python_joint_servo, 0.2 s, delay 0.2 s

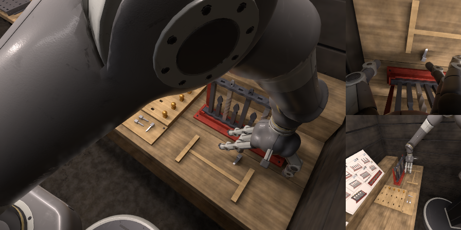R joints 46 52 12 90 -28 46 -121, 540 -374 57, 0 -1 -100, 14 99 -1, 120, tips 0 -72 176, 30 122 159, 0 71 178, -30 123 159. Torso joints 834. Base. Camera 170 -303 668, 52 33 -79, 47 -88 -6
arm.servo_j([0.810, 0.901, 0.213, 1.567, -0.487, 0.802, -2.107])
arm.gripper.move(0.120)
arm.move_thumb(0.000, -0.072, 0.176)
arm.move_index(0.030, 0.122, 0.159)
arm.move_middle(0.000, 0.071, 0.178)
arm.move_ring(-0.030, 0.123, 0.159)
torso.move(0.834)
base.move(0.000, 0.000, 0.000)

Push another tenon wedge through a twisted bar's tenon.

arm.servo_j([0.798, 0.893, 0.212, 1.581, -0.485, 0.798, -2.091])
arm.move_index(0.030, 0.126, 0.156)
arm.move_middle(0.000, 0.070, 0.178)
arm.move_ring(-0.030, 0.125, 0.157)
